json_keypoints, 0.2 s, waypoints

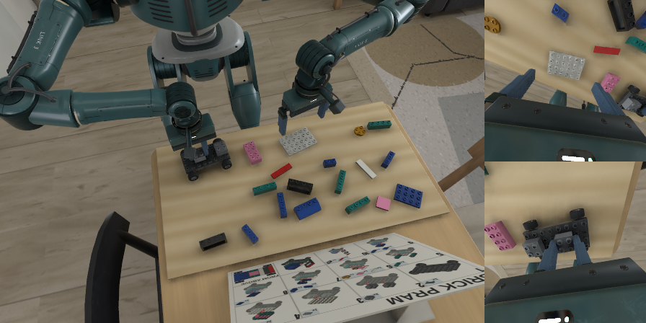R 342 -50 67, 0 0 -100, 18 -98 0, 30. L 327 239 107, 0 0 -100, 28 -96 0, 110. Base. Camera 793 21 752, -50 5 -86, 18 98 -4
{"right": {"points": [342.1, -50.0, 187.1, 337.4, -25.3, 67.0, 346.6, -74.8, 67.1]}, "left": {"points": [327.6, 238.2, 226.8, 345.3, 176.2, 106.5, 309.4, 301.2, 107.1]}, "base": [0.0, 0.0, 0.000]}

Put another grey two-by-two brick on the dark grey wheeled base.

{"right": {"points": [342.2, -50.2, 181.2, 338.4, -30.6, 61.3, 345.6, -69.5, 61.2]}, "left": {"points": [327.5, 238.5, 226.5, 345.0, 175.5, 106.8, 310.2, 300.8, 106.3]}, "base": [0.2, -0.1, 0.000]}
